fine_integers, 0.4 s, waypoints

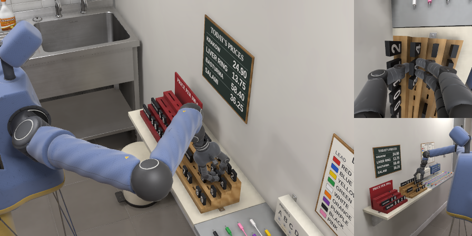R 725 -438 124, 42 -4 -91, -91 7 -42, 10, tips 0 -17 176, 15 16 178, -15 16 178. Base. Camera -111 -1680 1449, 38 72 -58, 89 -46 1
72514,-43810,12425,-19080,20715,-4551,1013,0,-1662,17556,1517,1605,17774,-1517,1598,17785,0,0,0

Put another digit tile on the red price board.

72315,-42924,17421,-19064,20705,-4571,0,0,-482,17061,1517,559,17358,-1517,578,17403,7,2,3
